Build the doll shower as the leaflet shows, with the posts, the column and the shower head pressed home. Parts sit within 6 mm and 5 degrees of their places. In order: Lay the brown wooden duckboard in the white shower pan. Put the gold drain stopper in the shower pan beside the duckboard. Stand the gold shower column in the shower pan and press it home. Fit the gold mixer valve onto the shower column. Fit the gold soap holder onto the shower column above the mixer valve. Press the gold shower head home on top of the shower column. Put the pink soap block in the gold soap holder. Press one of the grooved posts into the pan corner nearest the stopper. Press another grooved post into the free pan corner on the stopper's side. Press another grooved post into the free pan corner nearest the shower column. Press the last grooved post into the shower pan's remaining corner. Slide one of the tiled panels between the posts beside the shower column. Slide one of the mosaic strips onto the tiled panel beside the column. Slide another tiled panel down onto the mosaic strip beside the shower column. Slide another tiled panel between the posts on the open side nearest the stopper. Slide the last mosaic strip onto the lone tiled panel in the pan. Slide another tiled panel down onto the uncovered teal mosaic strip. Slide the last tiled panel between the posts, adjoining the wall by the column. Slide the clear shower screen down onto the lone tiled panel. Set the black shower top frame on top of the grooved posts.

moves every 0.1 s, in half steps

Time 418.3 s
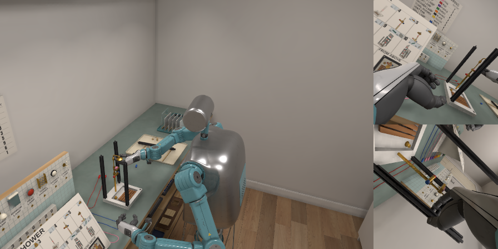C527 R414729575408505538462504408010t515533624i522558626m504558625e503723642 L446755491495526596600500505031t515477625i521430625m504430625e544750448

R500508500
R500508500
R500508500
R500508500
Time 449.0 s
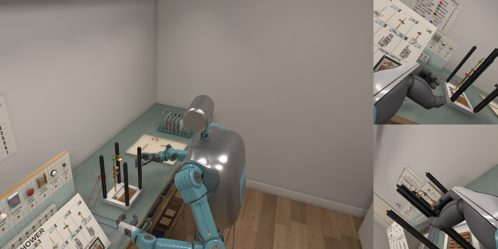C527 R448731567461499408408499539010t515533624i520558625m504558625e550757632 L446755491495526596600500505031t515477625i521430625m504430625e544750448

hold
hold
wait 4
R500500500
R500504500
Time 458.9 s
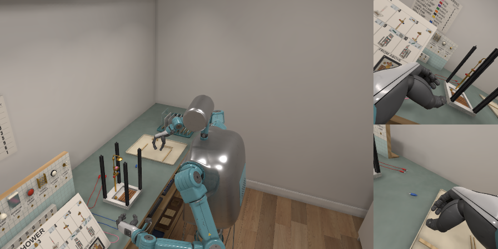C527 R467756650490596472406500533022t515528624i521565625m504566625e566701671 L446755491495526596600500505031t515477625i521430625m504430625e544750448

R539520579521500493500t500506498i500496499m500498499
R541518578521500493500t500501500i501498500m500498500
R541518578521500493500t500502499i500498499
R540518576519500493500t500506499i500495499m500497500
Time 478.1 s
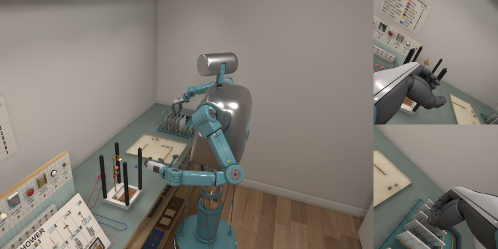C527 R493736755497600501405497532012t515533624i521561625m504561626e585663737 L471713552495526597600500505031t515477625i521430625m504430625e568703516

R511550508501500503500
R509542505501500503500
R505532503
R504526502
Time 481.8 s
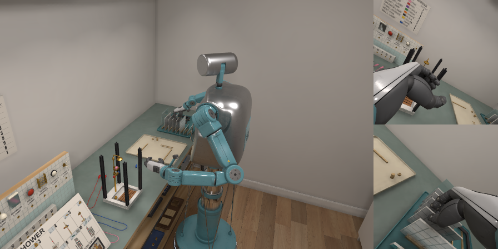C527 R495753756496600502406495533000t518539624i528552624m505553624e582673734 L471713552495526596600500505031t515477625i521430625m504430625e568703516

hold
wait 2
R500496500i491484493
R500494500
R500488500
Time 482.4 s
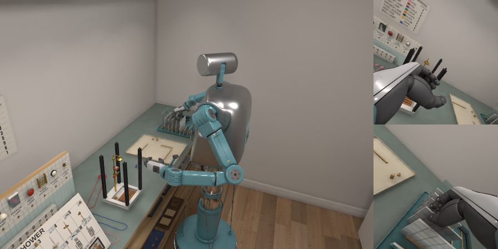C527 R495753756496600502406495533000t518539624i528551625m505553624e582672735 L471713552495526596600500505031t515477625i521430625m504430625e568703516

R500482500t501525489i491484492
R500474500
R499464497i492483491
R501454498
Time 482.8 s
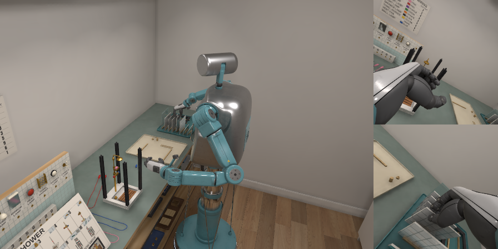C527 R495746756495600502406495532000t516539624i523552625m505554625e584669735 L471713552495526597600500505031t515477625i521430625m504430625e568703516

R500448500
R499440502t505525489i498485493
R502436501
R502434501
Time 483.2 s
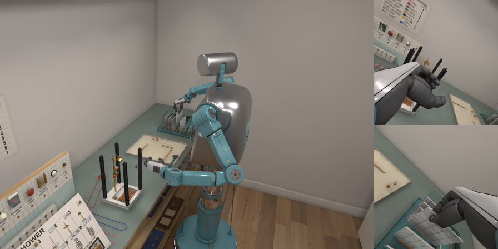C527 R495734756495600502406495532000t514540624i517553625m504553625e586661737 L471713552495526597600500505031t515477625i521430625m504430625e568703516

R500432500i503486494
R499434497500496500500
R500442496500494500500
R498450492500488500500i501484493
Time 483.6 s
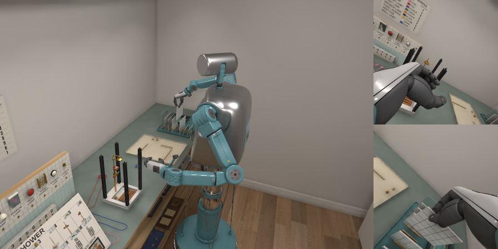C527 R495720756495600502405495529000t515540624i519553625m505553625e588653737 L471713552495526597600500505031t515477625i521430625m504430625e568703516

R498458487500482500500
R498466483500474500500
R496470482500470500500
R494474481500468500500
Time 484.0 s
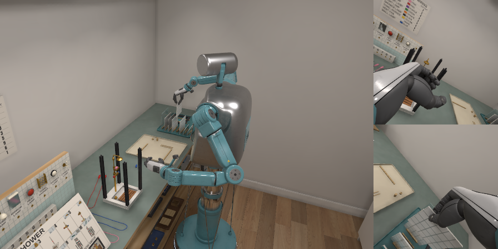C527 R494714753495600501401495513000t515540624i516553625m504553624e589649737 L471713552495526597600500505031t515477625i521430625m504430625e568703516

R497476480498468499500
R497476480498468499500
R497474480500468500500
R499474481500468500500
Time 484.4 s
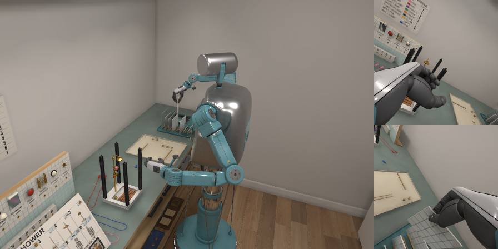C527 R494709748495600500401495490000t515540624i517553625m504553624e588650738 L471713552495526597600500505031t515477625i521430625m504430625e568703516

R498476478500468500500
R496476477500468500500
R497476480500468500500
R496474482500468500500t504524489i503483492
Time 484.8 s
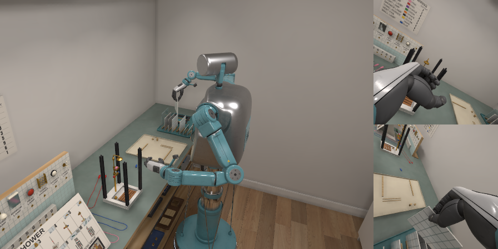C527 R493703743495600498407495464000t515540624i517553625m504553624e586653738 L471713552495526597600500505031t515477625i521430625m504430625e568703516

R497476480500470500500
R497476480500470500500
R498476478500468500500
R498476478500468500500
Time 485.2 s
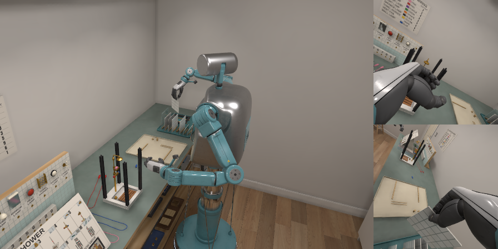C527 R493698740495600497416494446000t515540624i517553625m505553625e581658738 L471713552495526596600500505031t515477625i521430625m504430625e568703516

R495476479500468500500
R495476479501468498500
R497474480501468498500
R497474480498468499500
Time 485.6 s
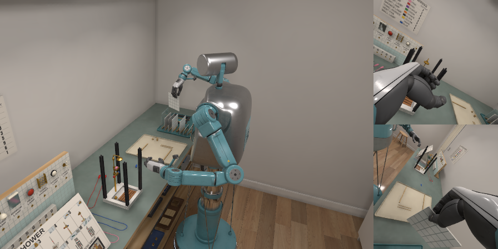C527 R492692735496600496434495425000t515540624i517553625m505553625e574662738 L471713552495526596600500505031t515477625i521430625m504430625e568703516

R497474480498468499500
R498476478500470500500t503524489
R496476477500470500500
R496476477500468500500
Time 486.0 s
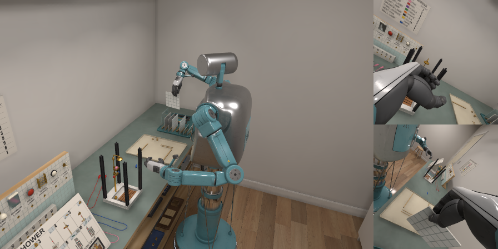C527 R491687730497600495453494412000t515540624i517553625m505553625e565664738 L471713552495526596600500505031t515477625i521430625m504430625e568703516

R495476479500468500500
R497476480501468498500
R497476480501468498500e462490495
R497476480500468500500
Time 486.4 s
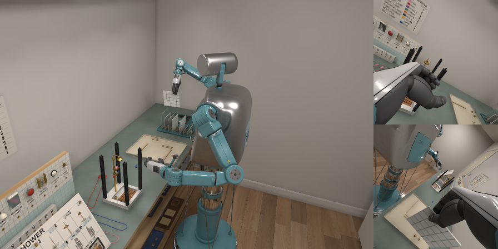C527 R491682726499600495475495403000t515540624i517553625m505553625e556663737 L471713552495526596600500505031t515477625i521430625m504430625e568703516

R497476480500470500500e470480497
R495476479500470500500e471474498
R497474480500468500500t502524490i502482492m500494497e471474495
R498476478500468500500e471474495
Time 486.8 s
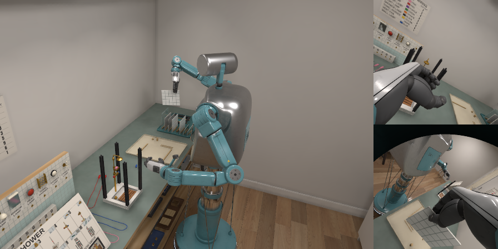C527 R490676721500600495498495400000t515540624i520553625m504553625e550659736 L471713552495526596600500505031t515477625i521430625m504430625e568703516

R497476480500470500500e475468496
R496478482500474500500i499485493e481464497
R497480485500476500500t502524489i498487494m500492496e488462498
R499486490500482500500
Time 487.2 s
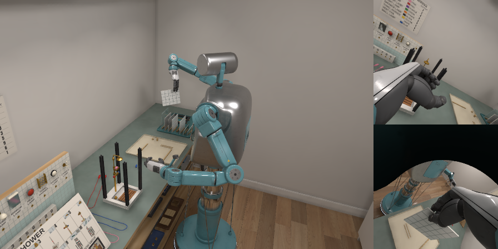C527 R490672718501600495517495402000t515540624i522552625m504554625e545651735 L471713552495526597600500505031t515477625i521430625m504430625e568703516

R499490493500490500500e496482500
hold
R500498500
R500498500499500502500i499485493
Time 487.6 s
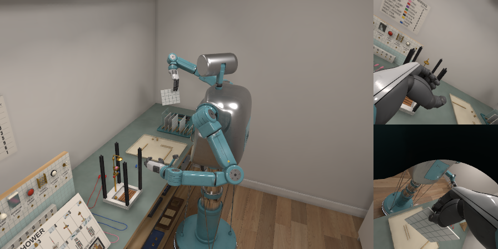C527 R489671717501600495520495402000t515540624i521553625m503554625e545649735 L471713552495526596600500505031t515477625i521430625m504430625e568704516

hold
hold
Ri497487494
hold
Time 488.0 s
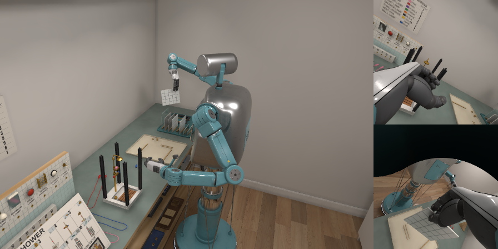C527 R489671717501600495520495402000t515540624i523552625m503554625e545649735 L471713552495526596600500505031t515477625i521430625m504430625e568704516

hold
hold
hold
hold
R500500500
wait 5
Rt503523489i498485493m501491495
hold
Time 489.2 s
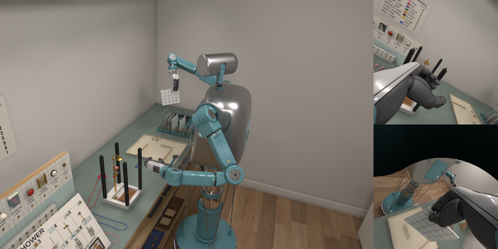C527 R489671717501600495520495402000t515540624i522553625m503554625e545649735 L471713552495526597600500505031t515477625i521430625m504430625e568704516

hold
hold
hold
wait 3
Rt503522491i497487495m501492496
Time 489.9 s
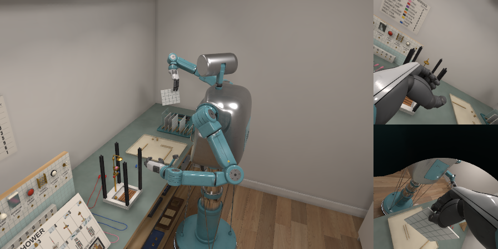C527 R489671717501600495520495402000t515540624i523552625m503554625e545649735 L471713552495526597600500505031t515477625i521430625m504430625e568704516

Rt503520492i497489495m501493496
Rt503518493i498490495
Rt503516494m501494497
Rt503515494i499490496
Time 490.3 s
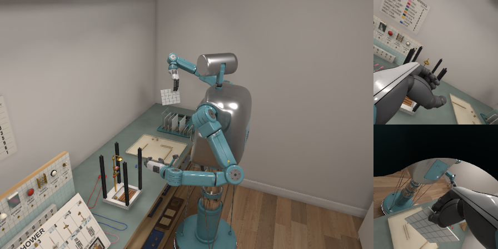C527 R489671717501600495520495402000t516540624i522553625m504554625e545649735 L471713552495526597600500505031t515477625i521430625m504430625e568704516

Rm500495497
Rt502514495i499491497
hold
Rt502513495
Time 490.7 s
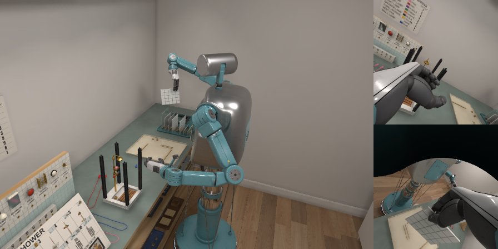C527 R489671717501600495520495402000t516540624i521554625m504554624e545649735 L471713552495526596600500505031t515477625i521430625m504430625e568704516

Rm501496498
hold
hold
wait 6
Rt502513496
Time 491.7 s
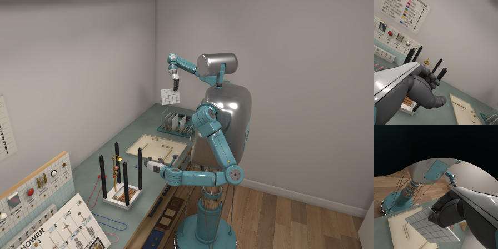C527 R489671717501600495520495402000t516540624i522553625m505554625e545649735 L471713552495526597600500505031t515477625i521430625m504430625e568704516

hold
hold
hold
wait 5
R500496500
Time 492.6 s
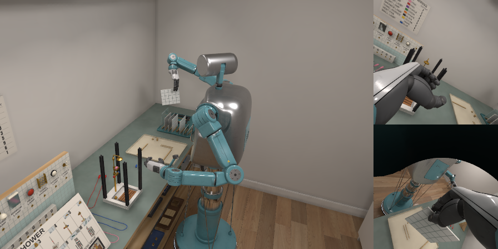C527 R489671717501600495520495402000t516539624i522553625m505554625e545649735 L471713552495526597600500505031t515477625i521430625m504430625e568704516

R500490500e500488500
R500488500
R500490500
hold
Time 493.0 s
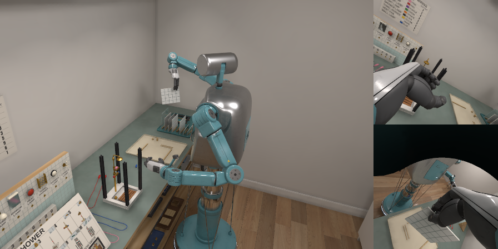C527 R489669717501600495520495402000t516539624i522553625m505554625e545647735 L471713552495526597600500505031t515477625i521430625m504430625e568703516

hold
hold
B500500502
B501502509
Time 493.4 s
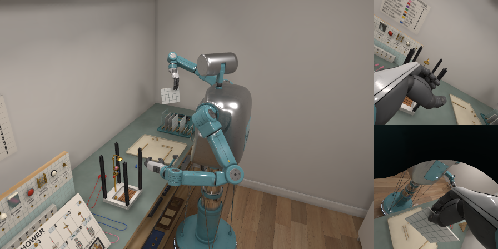C527 R489669717501600495520495402000t516539624i522553625m505554625e544647735 L471713552495526596600500505031t515477625i521430625m504430625e569703516

B503504518
B504506527
B505508536
B506511545
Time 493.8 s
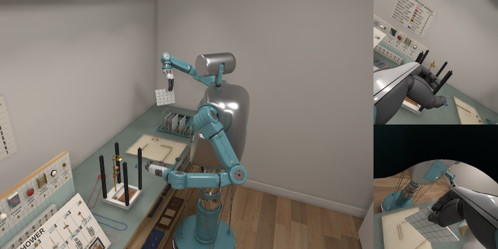C527 R480669711501600495526495404000t516539624i522553625m505554625e532647731 L473713545489526596599500512031t515477625i521430625m504430625e573703515

B508512553
B509513559
B509515565
B509516569
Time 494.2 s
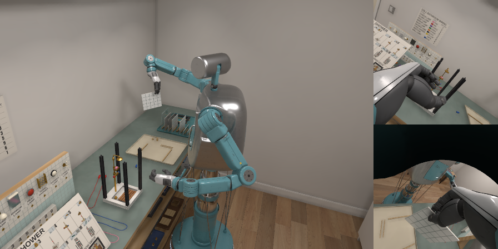C527 R455669688502600495545494411000t516539624i522553625m505554625e503647719 L480713523470526592595500531031t515477625i521430625m504430625e584703514

B510517573
B510518576
B510518578
B510518579
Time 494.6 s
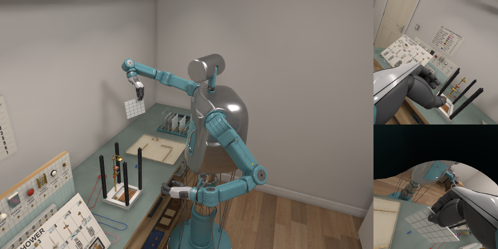C527 R434669659503600496562494422000t516540624i522553625m505554625e471647696 L493713503452526584587500550031t515477625i521430625m504430625e598703516

B511518578
B510517576
B510516573
B509516569
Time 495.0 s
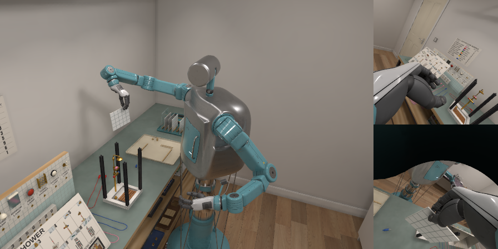C527 R416669616504600497581495441000t516540624i522553625m505554625e445647667 L515713482431526568570500571031t515477625i521430625m504430625e611703521

B509515563
B508513557
B507511551
B506510543
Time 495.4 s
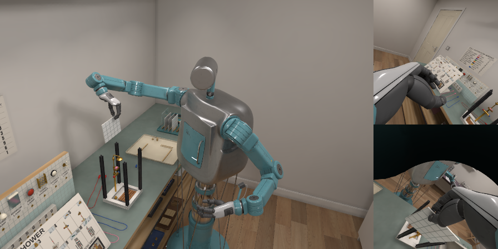C527 R411669585505600498590495457000t516540624i522553625m505554625e431647640 L532713471420526554556500583031t515477625i521430625m504430625e620703527

B505508535
B504506526
B502503517
B501501507
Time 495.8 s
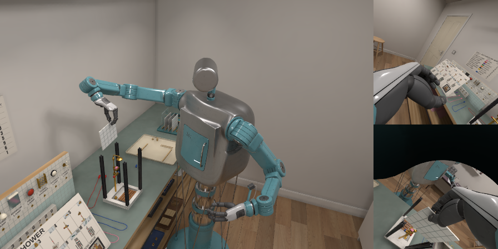C527 R411669570505600498594495465000t516540624i522553625m505554625e425647627 L542713467416526547549500587031t515477625i521430625m504430625e624703531

hold
hold
hold
hold
hold
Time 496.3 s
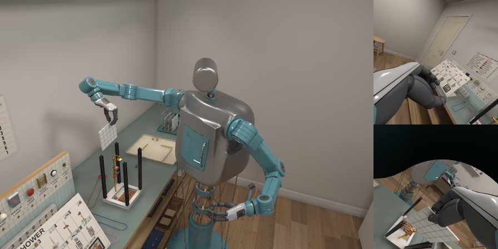C527 R411669570505600498594495465000t516540624i522553625m505554625e425647627 L542713467416526547549500587031t515477625i521430625m504430625e624703531

R500500498
R498500494
R498502492
R497502490
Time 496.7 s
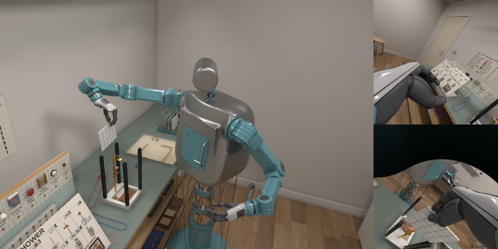C527 R411670569505600498594495465000t516540624i522553625m505554625e425647626 L542713467416526547549500587031t515477625i521430625m504430625e624703531

R497504490500498498500
R497502490
R497502488
R495502488
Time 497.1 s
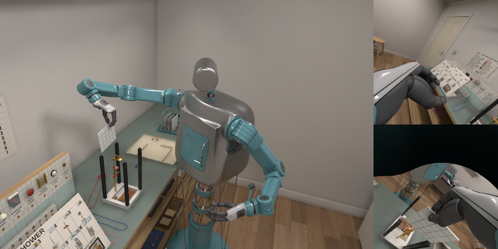C527 R410670567506600498594494466000t516540624i522553625m505554625e425647623 L542713467416526547549500587031t515477625i521430625m504430625e624703531

R495504488
R497504490
R498504492e500492496
R498506494
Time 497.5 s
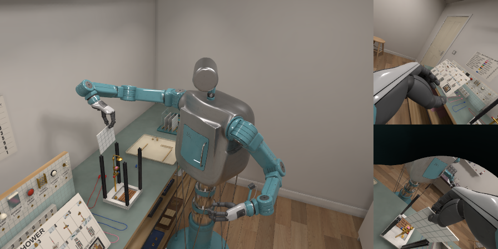C527 R409671565506600498594494466000t516540624i522553625m505554625e424647621 L542713467416526547549500587031t515477625i521430625m504430625e624703531

R500506498
R500508504e500496508
R500506508
R502506508
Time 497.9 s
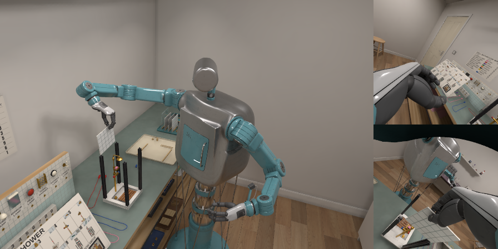C527 R409673565506600498594494466000t516540624i522553625m505554625e425646622 L542713467416526547549500587031t515477625i521430625m504430625e624703531

R504506508
R502508508
R501508510500500498500
R503508510
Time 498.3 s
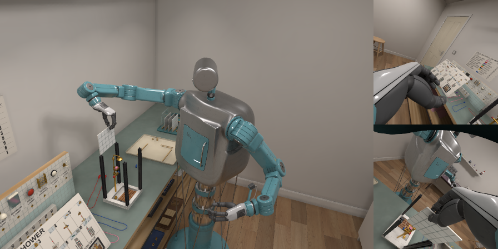C527 R410674567506600498594493466000t516540624i522553625m505554624e425647624 L542713467416526547549500587031t515477625i521430625m504430625e624703531

R504508508
R502508506
R500506506
R500504504t503513495m500497499
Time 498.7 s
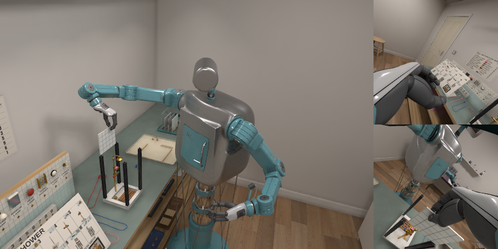C527 R410676569506600498594493466000t516540624i522553625m505554624e425648626 L542713467416526547549500587031t515477625i521430625m504430625e624703531

hold
hold
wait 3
R500498500
R502498502500498500500
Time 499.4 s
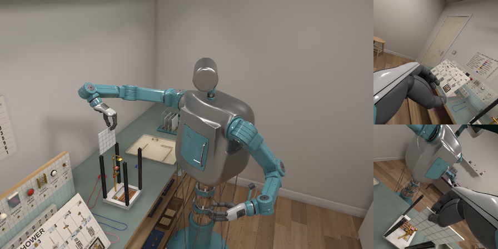C527 R410676569507600498594493466000t516540624i522554626m504554625e425648626 L542713467416526547549500587031t515477625i521430625m504430625e624703531

R502498504502496502500
R502498508504496502500
R502498508504496500500
R500498506
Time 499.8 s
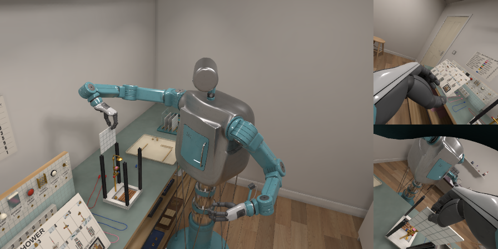C527 R411675570506600500595494468000t516540624i522554626m504554625e425648626 L542713467416526547549500587031t515477625i521430625m504430625e624703531

R500498504502498500500
hold
R500500500
hold
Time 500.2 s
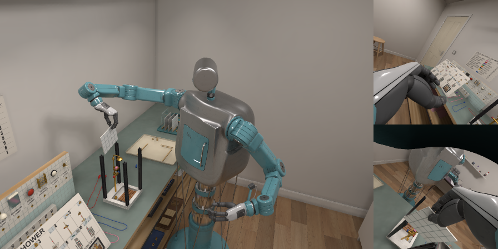C527 R411675571506600501595494469000t517540624i522553625m504554625e425648626 L542713467416526547549500587031t515477625i521430625m504430625e624703531

hold
hold
hold
hold
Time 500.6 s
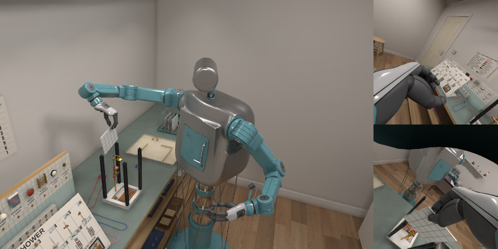C527 R411675571506600501595494469000t517540624i522553625m504554625e425648626 L542713467416526547549500587031t515477625i521430625m504430625e624703531

hold
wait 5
Rt501513495i499490496
hold
hold
